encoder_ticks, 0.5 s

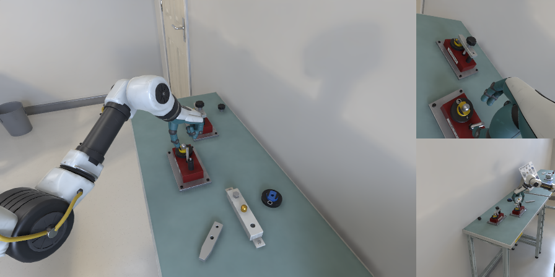R joints 32 7 80 -6 -77 21, 600 -319 118, 1 2 -100, 92 -40 0, 47, tips 15 16 124, 23 78 126, 7 78 125, -10 41 64, -21 39 58. Torso joints 444. Base. Camera 105 -562 548, 74 26 -62, 33 -95 0
2414,2127,2961,1976,1169,2290,47,15,16,124,23,78,126,7,78,125,-10,41,64,-21,39,58,444,0,0,2048

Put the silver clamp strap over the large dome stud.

2324,2285,3103,2282,1139,2076,47,15,16,124,23,78,126,7,78,125,-10,41,65,-21,39,59,444,0,0,2048
